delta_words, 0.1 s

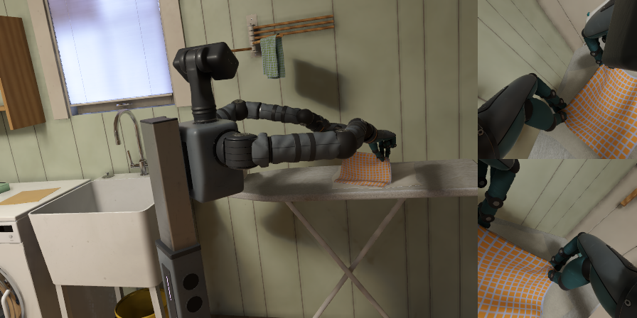R 481 382 1438, 31 92 26, 71 -40 58, 1, tips 15 32 124, 24 47 125, 7 49 126, -10 43 56, -22 42 51. L 378 367 1542, 32 94 11, -89 34 -31, 1, tips 15 -30 125, 24 -46 124, 7 -46 125, -10 -43 56, -22 -42 51. Camera 1357, -3 22 97, 99 12 0

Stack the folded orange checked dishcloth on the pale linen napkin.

R right 16 down 18 away 16 tipaway 2 tipright 3 close 1t501514496i497493497m499493496r500500500l500500500 L right 16 down 21 away 16 tipaway 1 tipright 2 close 1t501485496i498505498m499505496r500500500l500501501
